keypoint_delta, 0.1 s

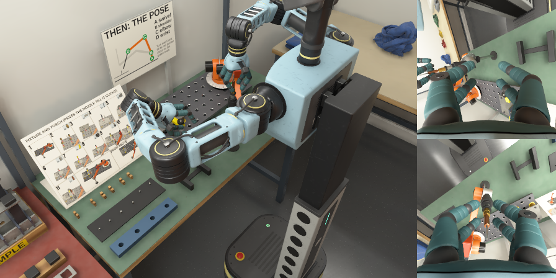R 92 787 1069, 0 100 0, -96 0 -29, 21, tips 19 -19 131, 19 19 131, -19 19 131, -19 -19 131. L -81 857 938, 69 67 28, -60 74 -31, 38, tips 18 27 131, 19 -27 131, -19 -27 131, -19 27 131. Base. Camera 1987, 0 70 71, 100 1 0

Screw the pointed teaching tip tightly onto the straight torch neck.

R501502500504500505498501496t500500500i500501500m500500500r500500500 L500500500497503498503497501t500500500i500500500m500500500r500499500
